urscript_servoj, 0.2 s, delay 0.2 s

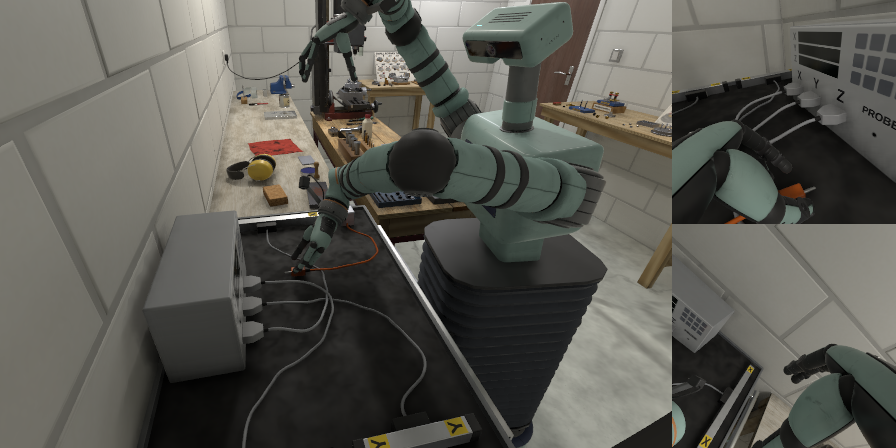R joints 147 45 -87 79 -110 109 -150, 468 -9 365, 0 0 -100, 100 0 0, 81, tips 13 -10 103, 18 89 104, 3 89 105. L joints 113 41 -106 105 112 -124 -122, 549 161 31, 64 6 -77, 9 -100 0, 19, tips 13 -17 105, 13 -60 106, 6 -37 62. Torso joints 229. Base. Camera 519 741 468, -8 -86 -51, -100 8 1
servoj([2.5663, 0.7862, -1.5212, 1.3815, -1.9192, 1.9058, -2.6187]) # right
rq_move(0) # right
set_thumb([0.013, -0.010, 0.103]) # right
set_index([0.018, 0.089, 0.104]) # right
set_middle([0.003, 0.089, 0.105]) # right
servoj([1.9734, 0.7230, -1.8554, 1.8344, 1.9563, -2.1628, -2.1372]) # left
rq_move(195) # left
set_thumb([0.013, -0.017, 0.105]) # left
set_index([0.013, -0.060, 0.106]) # left
set_middle([0.006, -0.037, 0.062]) # left
set_torso([0.229])
set_base([0.000, 0.000, 0.0000])

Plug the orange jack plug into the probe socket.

servoj([1.9434, 0.7154, -1.8621, 1.8387, 1.9189, -2.1495, -2.1287]) # left
rq_move(204) # left
set_thumb([0.013, -0.019, 0.104]) # left
set_index([0.013, -0.059, 0.106]) # left
